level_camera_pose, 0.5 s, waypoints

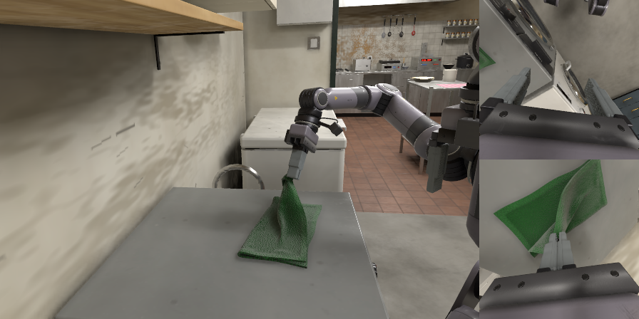R 130 321 855, -30 87 -40, -47 -50 -73, 4. L 328 214 463, 0 100 0, 58 0 -82, 94. Camera 434, -1 31 95, 100 4 0
R532580464470587460453450427004 L582554366500600500558500418094

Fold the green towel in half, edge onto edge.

R536583464469587460453450427004
